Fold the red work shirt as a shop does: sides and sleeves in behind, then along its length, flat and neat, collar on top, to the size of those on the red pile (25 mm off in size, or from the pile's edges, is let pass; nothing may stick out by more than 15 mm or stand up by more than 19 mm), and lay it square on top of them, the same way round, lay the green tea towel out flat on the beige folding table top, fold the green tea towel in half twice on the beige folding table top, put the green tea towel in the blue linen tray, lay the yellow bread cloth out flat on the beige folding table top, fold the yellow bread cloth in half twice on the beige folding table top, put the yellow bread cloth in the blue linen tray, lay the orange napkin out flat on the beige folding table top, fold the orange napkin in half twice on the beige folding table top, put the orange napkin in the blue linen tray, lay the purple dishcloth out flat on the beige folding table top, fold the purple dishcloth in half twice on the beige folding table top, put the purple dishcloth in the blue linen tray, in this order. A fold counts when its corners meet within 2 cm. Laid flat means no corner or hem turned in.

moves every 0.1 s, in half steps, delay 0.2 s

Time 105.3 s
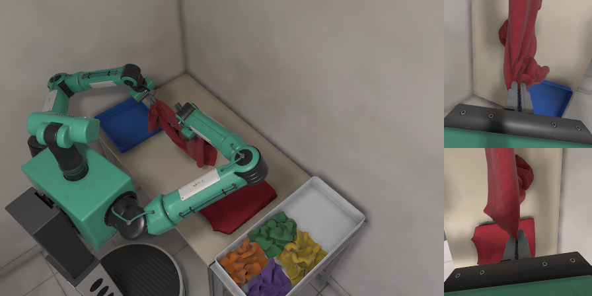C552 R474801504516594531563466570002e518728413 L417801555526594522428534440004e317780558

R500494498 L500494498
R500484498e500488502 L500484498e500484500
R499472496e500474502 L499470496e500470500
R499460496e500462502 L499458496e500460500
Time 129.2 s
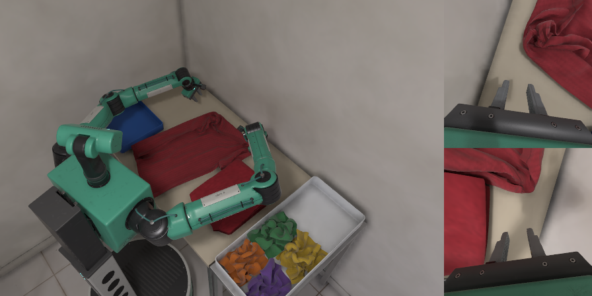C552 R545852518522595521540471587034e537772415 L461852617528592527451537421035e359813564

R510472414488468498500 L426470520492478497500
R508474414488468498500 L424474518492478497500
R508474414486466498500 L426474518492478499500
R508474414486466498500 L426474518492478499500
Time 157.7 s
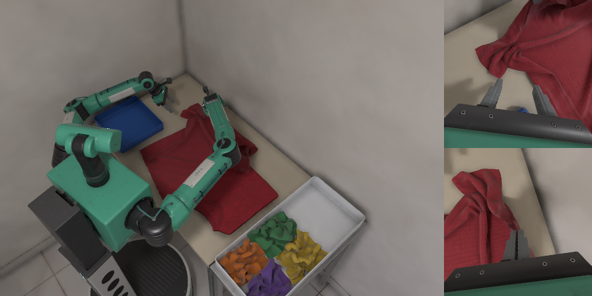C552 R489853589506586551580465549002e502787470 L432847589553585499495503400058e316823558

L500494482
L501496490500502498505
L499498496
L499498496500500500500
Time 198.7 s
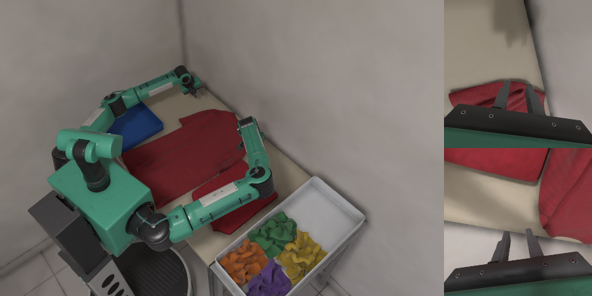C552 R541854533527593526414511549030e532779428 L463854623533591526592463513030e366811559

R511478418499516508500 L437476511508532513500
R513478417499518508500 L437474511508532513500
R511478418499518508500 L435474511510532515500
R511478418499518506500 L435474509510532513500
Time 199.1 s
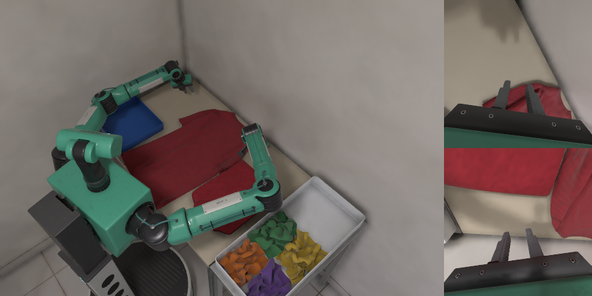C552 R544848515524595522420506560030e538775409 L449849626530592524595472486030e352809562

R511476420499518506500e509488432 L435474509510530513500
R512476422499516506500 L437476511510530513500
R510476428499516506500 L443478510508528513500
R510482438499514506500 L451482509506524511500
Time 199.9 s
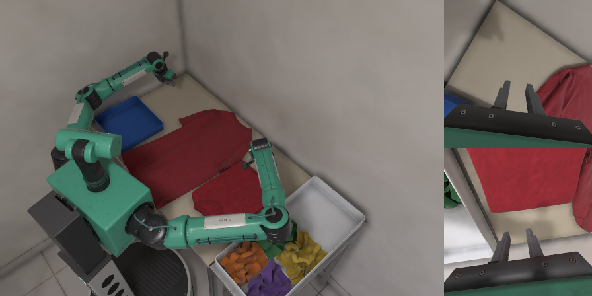C552 R548841487520596518435500576030e540773385 L427841630525594525586491449030e338804563

hold
R498498498
hold
hold
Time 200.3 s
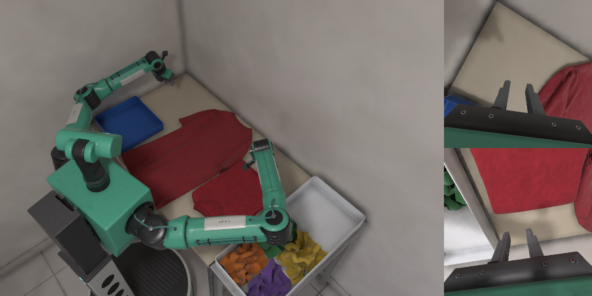C552 R548841486520597517436500576030e540773384 L426841630524594525585492448030e337804563

L500498500
L502498500
hold
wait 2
R494500501500504500500 L497500496500498500500
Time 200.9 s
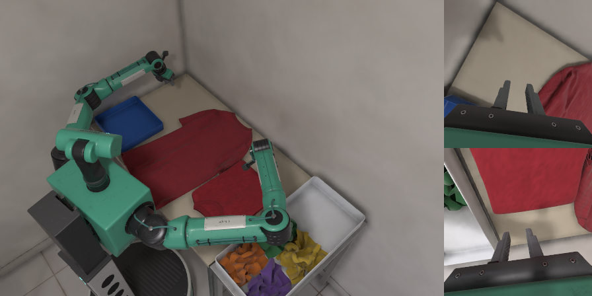C552 R548840486520597517436500576030e540773384 L426841630524594525585492448030e337804563

R491502505500508500500 L499502494498496500500
R481504511500514502500 L502508488496492503500
R474506514501520504500 L506514483496488503500
R466510519499526504500 L509518477496484503500
R463512521499532504500 L509520475496480503500e512502500
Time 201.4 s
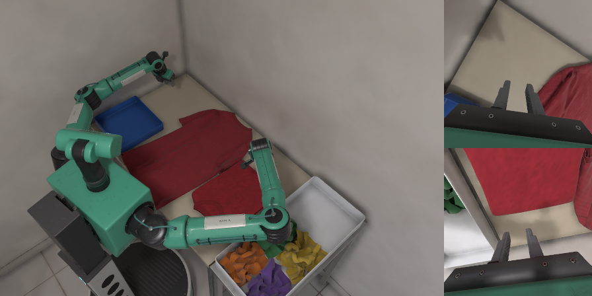C552 R546841487520597515440500580030e540773386 L426841629523594525587492451030e338804563

R459510524499534506500e495494553 L509520475497480505500
R459510522499534506500 L507520475495480505500
R459512522501532506500 L508520473494480503500
R459514524501532506500 L508520473494480503500
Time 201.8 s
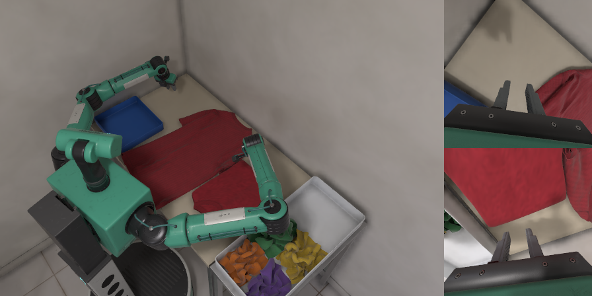C552 R539844492519598510459498591030e540772395 L428846625517595525593493463030e339805563

R459512524499532506500 L508520473495480505500
R461512524499534506500 L509520475495480505504
R461512524499534506500 L509520475497480505500
R459512524499534506500e487500550 L508520473496480503500
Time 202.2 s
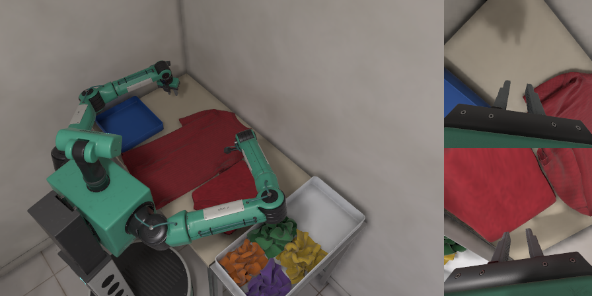C552 R530847497516599505484498599030e538773406 L430851619510597523598495479030e343807562

R459512522499532504500 L508520473494480503500
R461510522501532504500 L506518473495480505500
R463512521501532506500 L509518475495480505500
R463516521499534506500 L508520473495480505503
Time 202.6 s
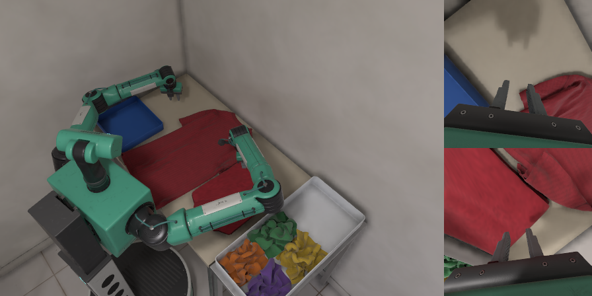C552 R521850503513599500509499600030e536773415 L432856614504598521600497494034e346810562

R462520519499532506500 L509524475496480503500
R465522521501532506500 L509526477496480501495
R466528519503532506500 L507528477494480501500
R468530518505534503500 L509528477494480499500e520510495
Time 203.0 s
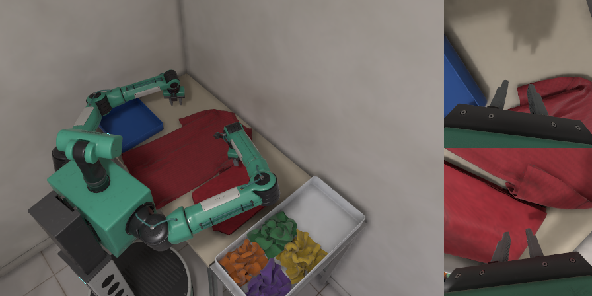C552 R515853507509600497530500595030e534774421 L434860609499598518600500507037e349812561

R470534516505534503500 L509530479496480499500
R470536516505532505500 L507532481496480499500
R470540516503532506500 L505536479494480499500
R472536516503532504500 L507534479494480499500
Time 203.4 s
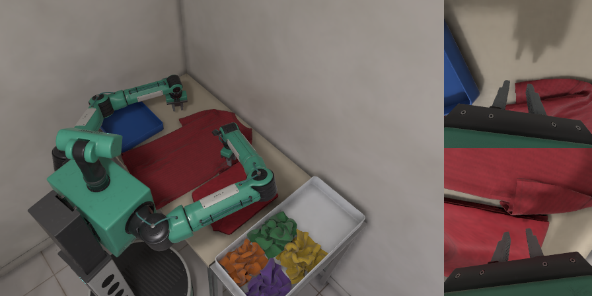C552 R507861512505600498555499583030e532779428 L436868605497599513597500523032e352816560

R474532514503528504500 L507528481496480499500
R479526511505524503500 L504524485498484498500
R485518506504518501500 L503516490498490498500
R490510503502510502500 L503508492498494500500
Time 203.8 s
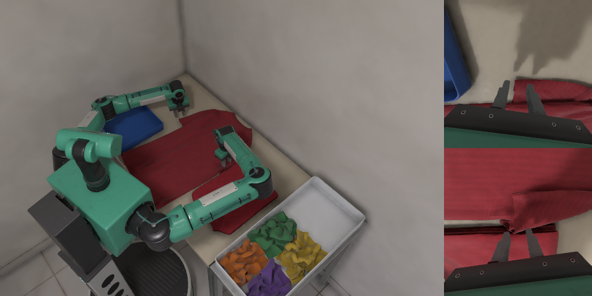C552 R502868515501600498570500571030e531783432 L438874601496600509593500536032e353819559

R494504501500504502500
hold
hold
hold
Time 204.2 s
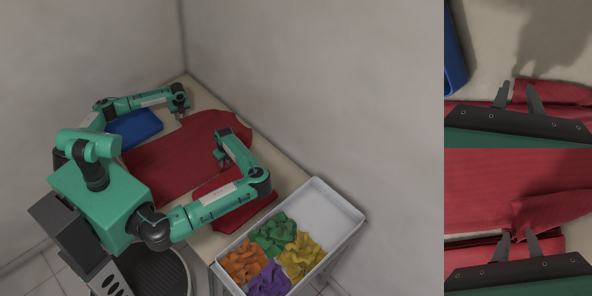C552 R500871516500600500576500565030e530785433 L438877600496600508591500541032e354820559

R499504496 L500502498
R497514496500500500503 L500506500
R497524494 L500512500
R495530495 L500516500
R495526495 L498516500
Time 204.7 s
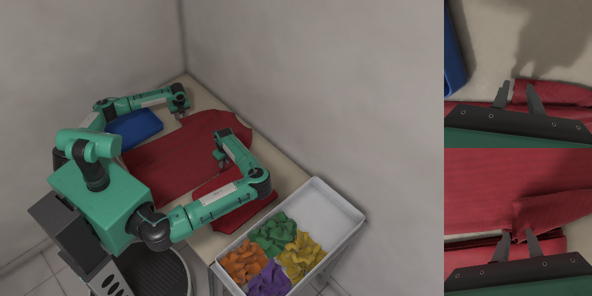C552 R500872516500600500576500564033e530786434 L438878600496600508591501541032e355821558

R495518495 L498510500
R497508496
hold
hold
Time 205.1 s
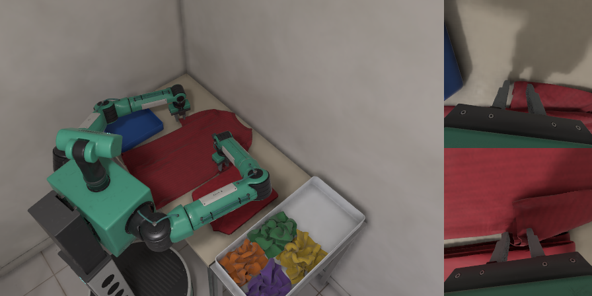C552 R499878516500600499576501565033e530789434 L438881601496600508591501541032e355822558

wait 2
L500500498
L500504498
L499508496
L498510498
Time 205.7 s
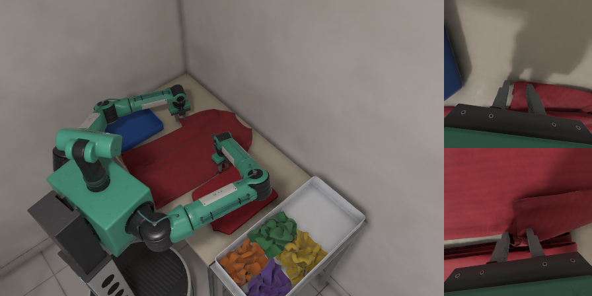C552 R499878515500600500576501565033e530789434 L438882601496600508591501541032e355822558

L500498498
hold
hold
L498498498
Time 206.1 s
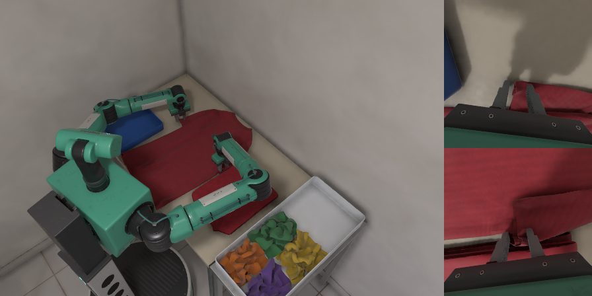C552 R499878515500600500576500564033e530789434 L438882601496600508591500541032e355823558

hold
hold
R500498498500500500493 L495500497500500500493
R500498498500500500487 L493498495500500500487
L491498495
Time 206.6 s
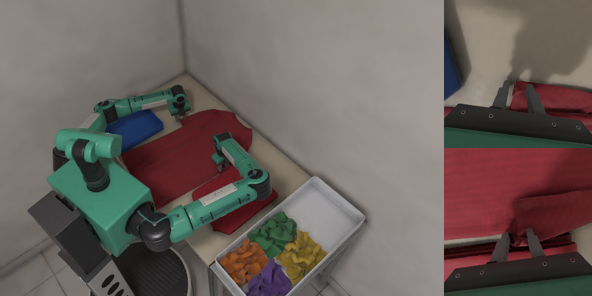C552 R499878515500600500576501565033e530789434 L438882601496600508591500540032e355823558

R498498498500500500493 L493498495500500500493
L493500495
R500498498500500500495 L493500495500500500496
L493498495
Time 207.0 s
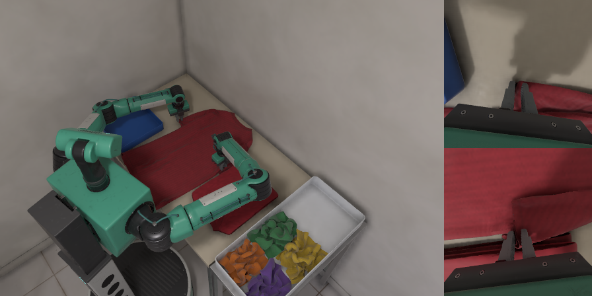C552 R499878515500600499576501565013e530789434 L437882600496600508591500541012e353823558

R500498498500500500495 L493500495500500500495
L493500495
L493500495
L494500497
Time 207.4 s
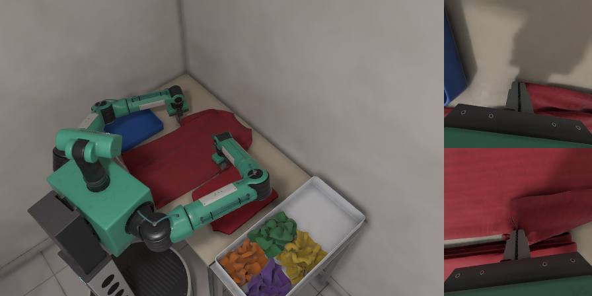C552 R499878515500600499576501565002e530789434 L436882600496600508591500541002e352823558

hold
hold
L500500498
hold
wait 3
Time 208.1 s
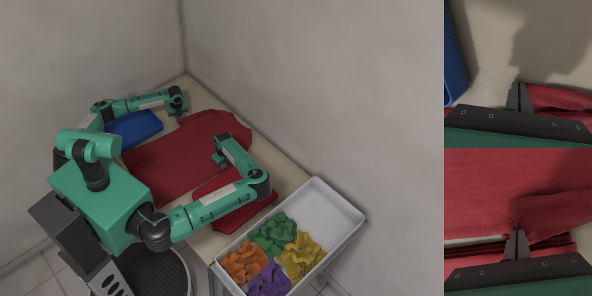C552 R499878515499600499576501565002e530789434 L435882599496600508591500541002e351823558

R500500498
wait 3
R502494498 L500496500
R502486498 L502490502
R502472498 L507480505
R504462497 L509472509
R509458495 L506468515
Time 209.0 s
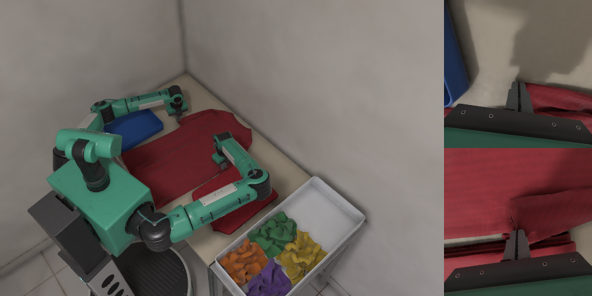C552 R499877515499600499576501565002e530789434 L435881600496600508591500541002e351823558

R517462492500498500500 L503468520502500498500
R525466489499488496500 L500474526506508497500
R532472486499476494500 L494480531510518497500
R540480482499468492500 L489486536512524496500
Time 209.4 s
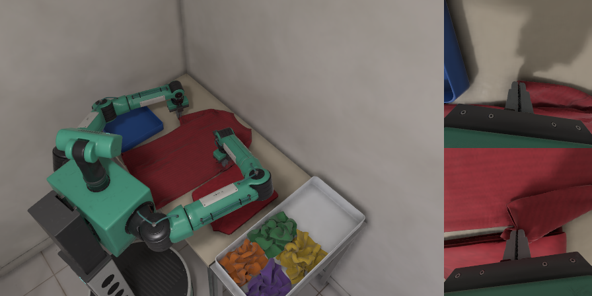C552 R502869515500600499576501566002e531784431 L437875604497600508592499540002e353820559

R546488480499468492500 L487488538512526496500
R552492479499468492500 L487492540512526496500
R552494479499468492500 L487496540511526494500
R552496479501468492500 L489498540509526495500
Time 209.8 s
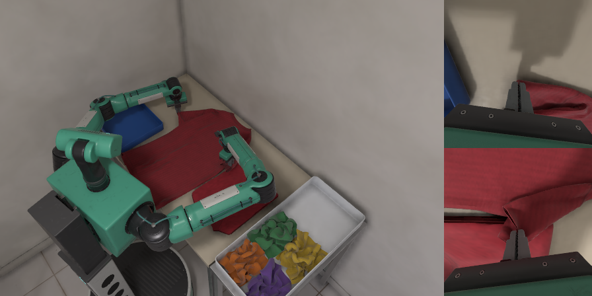C552 R511865511505600499559498580002e534782425 L435873612501599516597495523002e350818560

R550498481501470492500 L493498537509524495500
R552502485501472494500e507498481 L497500537511524494500
R553504487501476494500 L499502536512524496500
R553506489501478494500 L501504538510524497500
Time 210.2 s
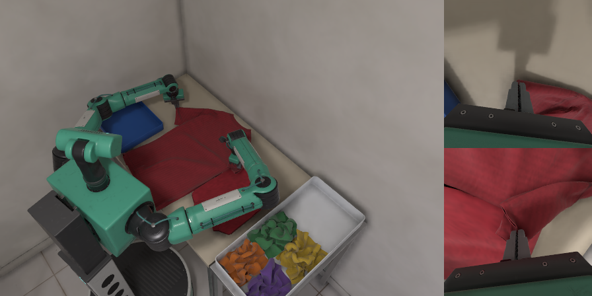C552 R520865508510599501542495591002e536782421 L433873619508597521599491507002e348818560

R553508491501478494500 L505504536509522495500
R547508492501480496500 L504504532507520495500
R539506493501484496500 L504502526508518497500
R527504494501488496500 L500500518506512497500
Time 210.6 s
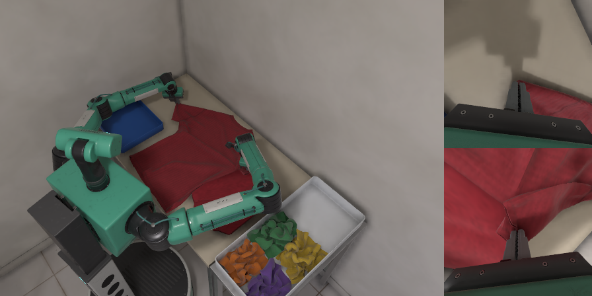C552 R531867506514599504525493596002e537782416 L433874628514596526599488489002e348818560

R518502496500492498500 L499498510504508497500
L499498504
hold
L500498498
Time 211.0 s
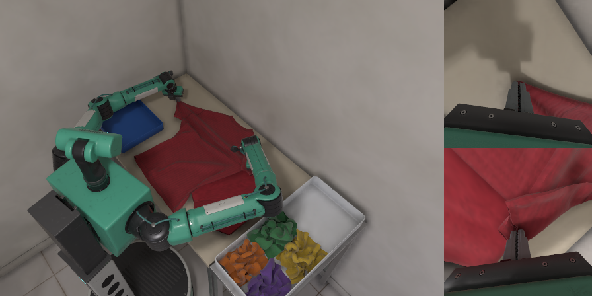C552 R538868505515599506516492598002e538783414 L434875632519594528597486479002e349818560

hold
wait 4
R499502496 L498502498
R497510496 L496508499
R497518494 L494516497
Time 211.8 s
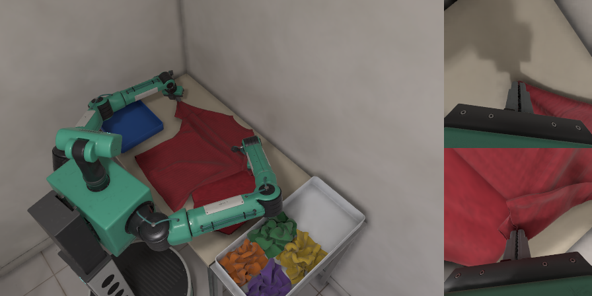C552 R538868505515599505516492598002e538783414 L434875632519594528597486479002e349818560

R495522495 L492520497
R495518495 L494518497
R495514497 L496512499e506500501
L498504498
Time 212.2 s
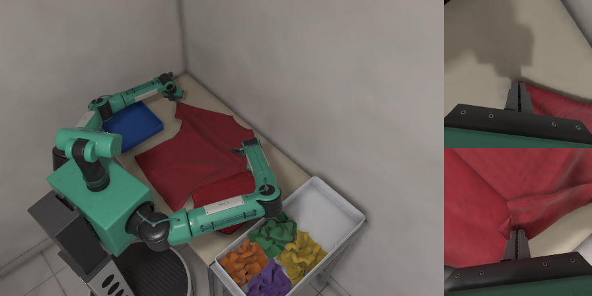C552 R538872505515599505516492598002e538785414 L433879632519594528597486479002e349820559

hold
hold
hold
R500498498500500500500
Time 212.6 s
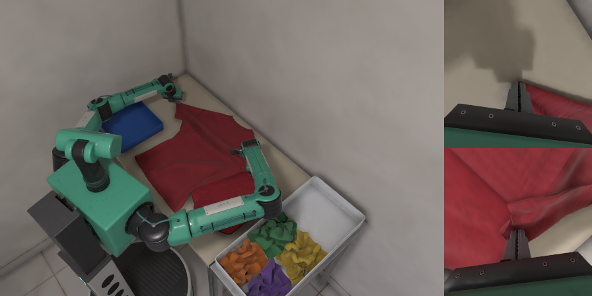C552 R537872505515599506516492598002e538785414 L433880632519594528597486479002e349819559

hold
hold
hold
L498498498
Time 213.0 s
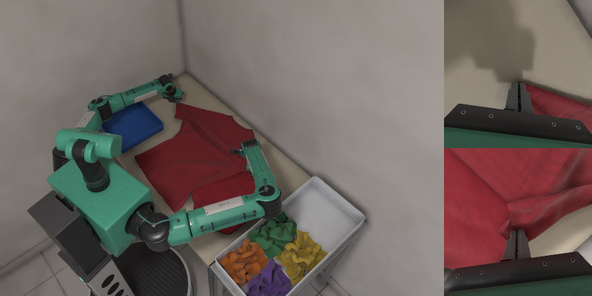C552 R538872505515599506516492598002e538785414 L433880632519594528597486479002e349819559

R500498498
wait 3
R498500498500500500528 L498498498500500500528
hold
hold
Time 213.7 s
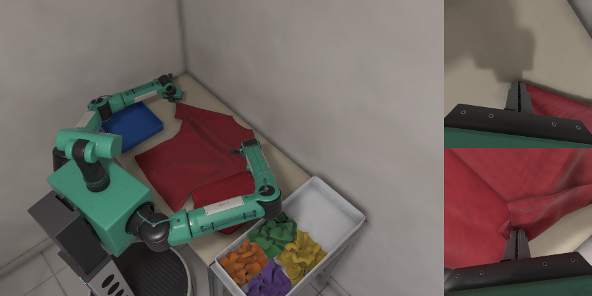C552 R538872505515599506516492598002e538785414 L433880632519594528597486479002e348819559

R500498498
hold
hold
R500498498
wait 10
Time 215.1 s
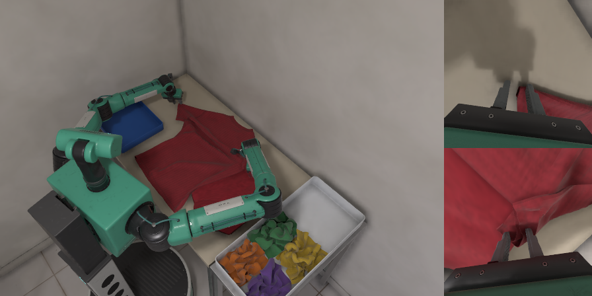C552 R538872505515599506516492598030e538785414 L433880632519594528597486479030e348819559

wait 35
R497496494 L499488496
R497488492 L497474496
R497468490 L495452495
R492448489500498500500 L492438489
R479440483500494500500 L486434472500504502500
R462446475498488500504 L480440454501510504504
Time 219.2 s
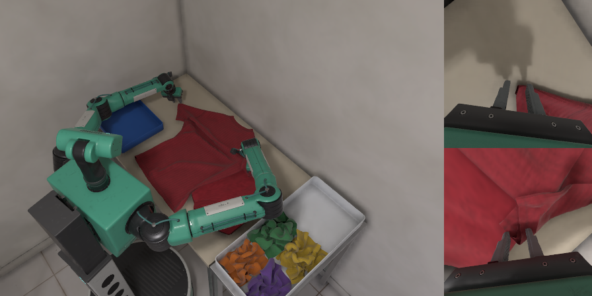C552 R537869504515599506516492598030e538784412 L432875632519594528597486479030e347818560

R450456473496480501500 L473452437501516506500
R439468470494472499500 L470464425499522508500e445484499
R431478467494468499500 L466476414499524508500
R426486462494468501500 L465480408499524508500
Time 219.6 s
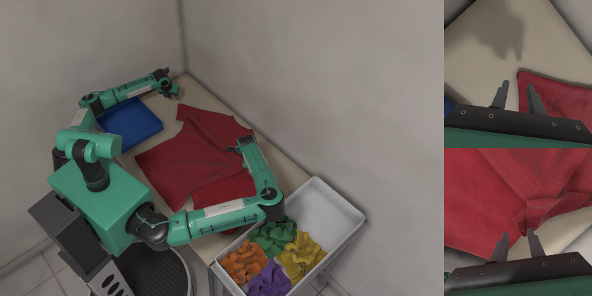C552 R529858499515599506505493600034e539778407 L428862622519595527595490471034e334813561

R422486462494468501500e497486496 L465482404499526510500
R424486464494470501504 L467482406499526510500e455488494
R431488467494472501500 L468484414497522508504
R444490471496476501497 L472486427497518506500
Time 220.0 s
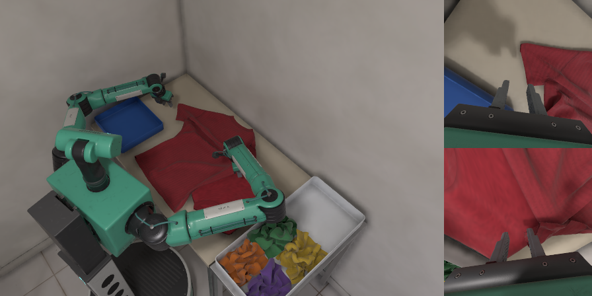C552 R516855492514599505485497599034e539775405 L422859605517595524590495456034e324812560

R459496477496482501500 L481492448499514506497
R474496485498490500500 L489494467499510504500
R487498494 L494496483
R498498498500498500500
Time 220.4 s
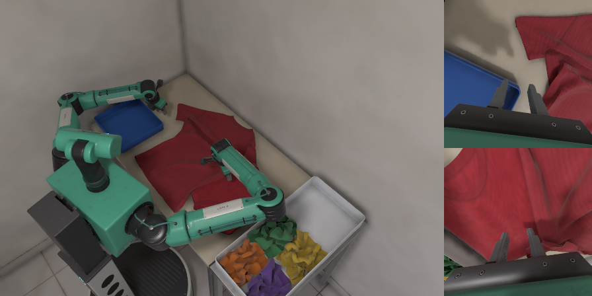C552 R504853487513599505468500595035e539773405 L416856591516596522583499445036e317810558

R500498498
hold
hold
hold
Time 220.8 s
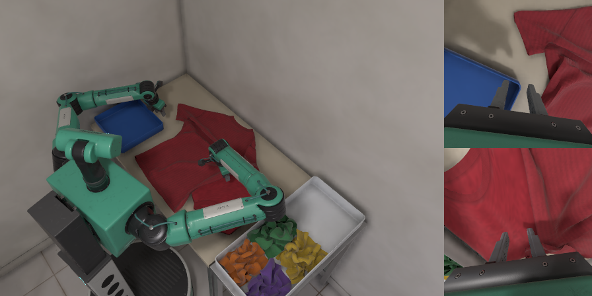C552 R502853486513599504465501594035e539773405 L415856589515597521582499443036e316809558

B497503499
B488510498
L498498498 B475520496
B464529495
B459533494
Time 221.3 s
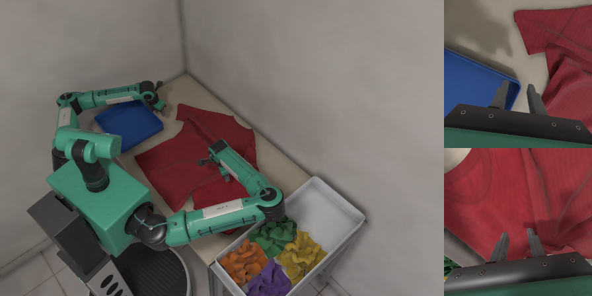C552 R501853486513599504466500594035e536773404 L414856588515597520582500443036e314809558

B460532494
B467527494
B477520496
B489509498
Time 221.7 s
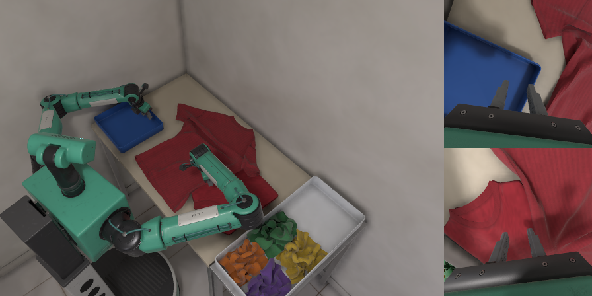C552 R480852478514599504467500594035e516773397 L395855583516597521581499442036e296809554

hold
hold
hold
R494496497
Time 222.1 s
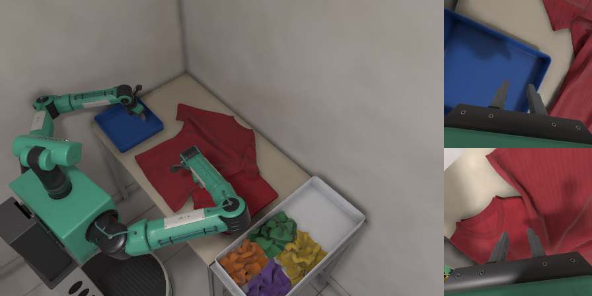C552 R474853476514599504468501595035e508773394 L390856582516597520581499441036e290810553

hold
hold
hold
hold
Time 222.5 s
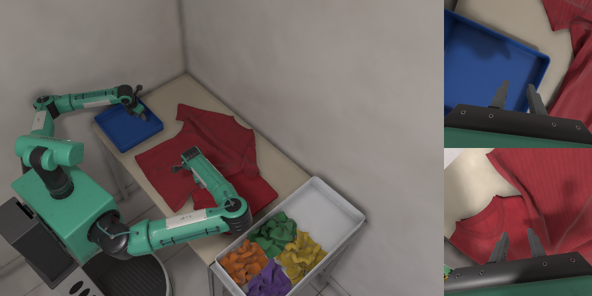C552 R474853476514599504468500595035e508773395 L390856581516597520581499441036e290809553

hold
hold
Le506516499
Le511542494
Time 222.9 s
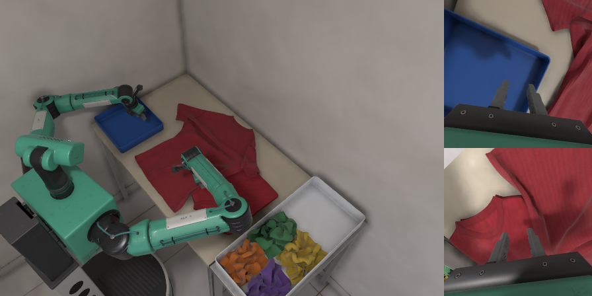C552 R474853476513599504468500595035e508773395 L390856581516597520581499441036e290809553

Le516562488
Le520568485
Le524570483
Le528574480
